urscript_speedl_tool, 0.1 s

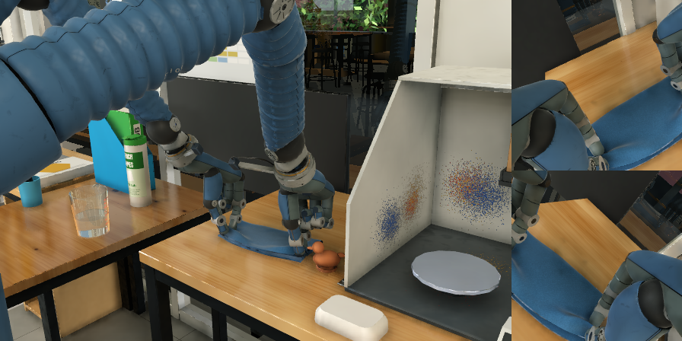R 96 555 1115, 2 100 -8, 45 6 89, 0, tips 27 60 196, 30 90 198, 11 70 107, -18 66 94. L -89 557 1246, 9 98 -16, -68 -6 -73, 0, tips 27 -59 197, 30 -88 198, 11 -69 104, -18 -66 92. Camera 585, -1 31 95, 100 3 0

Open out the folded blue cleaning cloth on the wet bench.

speedl(in_tool([0.001, 0.006, 0.005, 0.00, 0.00, 0.00]), a=5) # right
rq_move(255) # right
set_thumb([-0.012, -0.013, 0.006]) # right
set_index([0.000, 0.000, 0.000]) # right
set_middle([0.000, 0.011, 0.013]) # right
set_ring([0.000, 0.013, 0.018]) # right
speedl(in_tool([0.000, 0.000, 0.000, 0.00, 0.00, 0.00]), a=5) # left
rq_move(255) # left
set_thumb([-0.011, 0.017, 0.006]) # left
set_index([-0.011, -0.013, 0.003]) # left
set_middle([0.000, -0.010, 0.004]) # left
set_ring([0.000, 0.000, 0.000]) # left
